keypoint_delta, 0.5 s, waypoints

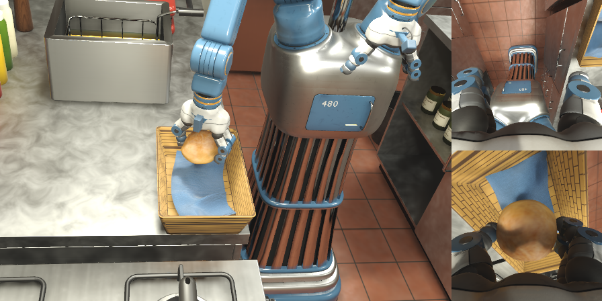R 35 707 884, 0 100 0, 93 0 -36, 72, tips 0 -48 116, 15 47 118, -15 47 118. L 388 488 926, 0 100 0, -99 0 -12, 115, tips 0 72 116, 15 -71 117, -15 -71 117. Camera 825, 8 63 77, 99 -12 0

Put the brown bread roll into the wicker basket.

R500506501503500498495500501t500501500i500498500m500498500 L500500501
